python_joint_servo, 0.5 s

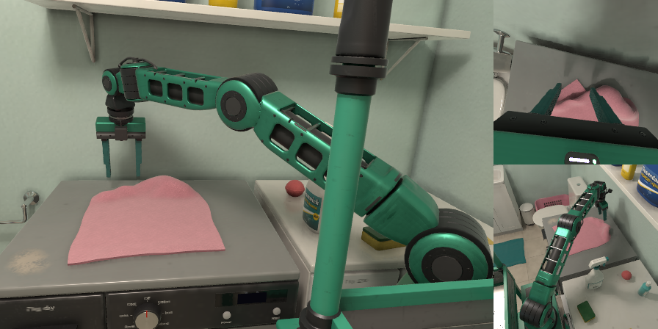R joints -51 57 -9 38 5 76 37, 868 538 913, 21 1 -98, 8 -100 1, 72. Camera -219 408 1266, 94 -21 -28, -20 -98 7
arm.servo_j([-0.883, 0.998, -0.154, 0.666, 0.091, 1.321, 0.641])
arm.gripper.move(0.072)

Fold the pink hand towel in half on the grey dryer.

arm.servo_j([-0.874, 1.009, -0.139, 0.649, 0.102, 1.329, 0.657])
arm.gripper.move(0.074)
